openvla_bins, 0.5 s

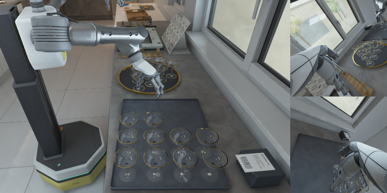R 20 -36 932, -1 81 58, 82 34 -46, 104, tips 9 -10 133, 25 111 135, 7 112 135, -11 113 131. L -227 -665 1483, 28 85 45, -87 3 49, 104, tips 9 10 133, 25 -112 135, 6 -113 135, -11 -113 131. Base. Camera 704, 0 -81 -58

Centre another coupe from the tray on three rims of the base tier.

140 169 80 128 130 130 255 128 128 128 128 128 128 128 128 128 128 128 128 128 128 128 128 128 128 255 128 128 128 128 128 128 128 128 128 128 128 128 128 128 128
